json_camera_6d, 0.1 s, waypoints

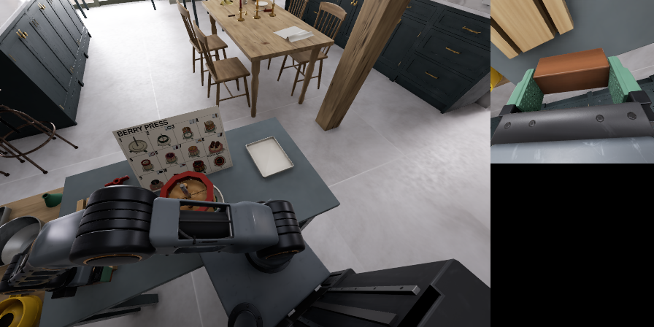R -466 342 545, 0 57 82, 99 -12 9, 85. Base. Camera 1522, 0 -57 -82
{"arm": {"position": [-0.466, 0.342, 0.545], "rotation": [-0.153, -0.810, 0.567, 0.988, -0.122, 0.092], "gripper": 0.085}, "base": [0.000, 0.000, 0.000]}

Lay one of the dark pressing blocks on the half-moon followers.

{"arm": {"position": [-0.432, 0.301, 0.541], "rotation": [0.004, -0.819, 0.574, 1.000, 0.001, -0.004], "gripper": 0.076}, "base": [0.000, 0.000, 0.000]}
